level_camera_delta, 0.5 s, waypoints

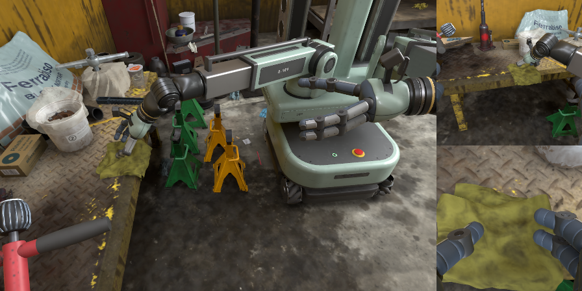R -321 528 583, -69 72 -1, -17 -15 98, 49, tips 0 -34 145, 12 32 147, -12 32 146. L 147 265 388, -96 18 20, 20 0 98, 126, tips 0 75 145, 12 -74 147, -12 -74 147. Camera 1024, -3 68 73, 100 4 0

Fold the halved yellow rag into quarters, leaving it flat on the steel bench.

R487475508559419475514t500493500i500507500m500508500 L500500500
